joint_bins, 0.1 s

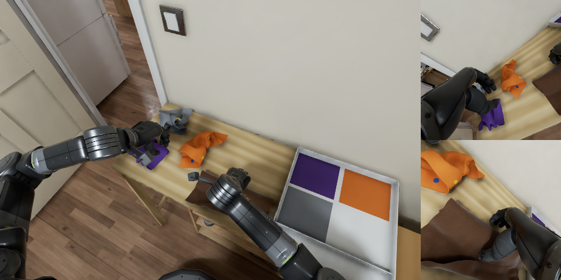R joints 58 17 -72 98 26 -87 68, 488 2 862, -4 0 -100, 100 5 -4, 75, tips 15 2 125, 21 92 126, 4 92 125, -12 92 122, -28 93 108. L joints 54 57 -43 130 44 -88 55, 450 233 1021, 14 0 -99, -99 2 -14, 19, tips 15 -30 125, 24 -64 125, 6 -64 125, -10 -40 66, -22 -39 59. Torso joints 311. Base. Camera 182 -123 1613, 50 31 -81, 47 -88 -5

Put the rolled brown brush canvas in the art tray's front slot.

128 128 128 127 128 129 128 198 128 128 128 128 128 128 128 128 128 128 128 128 128 128 128 128 128 128 128 128 128 128 52 128 128 128 128 128 128 128 128 128 128 128 128 128 128 128 128 128 128 128
